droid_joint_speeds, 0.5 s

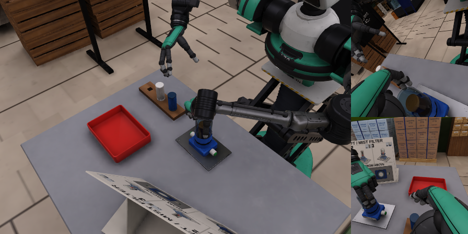R joints 62 92 -41 132 -82 46 -125, 450 -186 192, 0 64 -77, 100 0 0, 96, tips 15 -12 123, 21 106 124, 4 106 125, -13 107 122, -28 104 102. L joints 102 25 -86 71 126 -85 -74, 519 18 120, 0 0 -100, 50 87 0, 73, tips 15 -3 124, 24 -91 126, 6 -91 126, -10 -40 66, -21 -39 59. Torso joints 206. Base. Camera 904 468 809, -36 -57 -74, -82 57 -5

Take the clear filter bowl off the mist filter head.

[0.00, 0.00, 0.00, 0.00, 0.00, 0.00, 0.00, 0.00, 0.000, 0.000, 0.000, 0.000, 0.000, 0.000, 0.000, 0.000, 0.000, 0.000, 0.000, 0.000, 0.000, 0.000, 0.000, 0.00, 0.00, 0.00, 0.00, 0.00, 0.00, 0.00, 0.42, 0.000, -0.013, 0.000, 0.000, 0.010, 0.000, 0.000, 0.015, 0.000, 0.000, 0.000, 0.000, 0.000, 0.000, 0.000, 0.000, 0.000, 0.000, 0.000]
